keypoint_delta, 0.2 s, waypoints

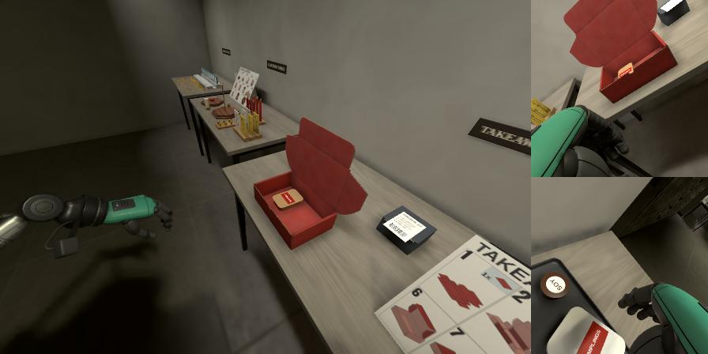R 766 491 39, -4 100 -3, 71 1 -70, 92, tips 15 -6 124, 22 101 125, 4 100 125, -13 101 122, -28 100 105. L -279 426 297, 13 99 11, -76 17 -62, 21, tips 15 -29 124, 21 -65 125, 4 -65 125, -13 -65 121, -27 -67 109. Base. Head -5 35. Camera 1369, 0 63 78, 100 -1 0

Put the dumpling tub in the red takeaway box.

R501507500496501503502501497i500500500m500500500r500499500l500500500 Lt500500500i500500500m500500500r500500500l500500500 B500500500
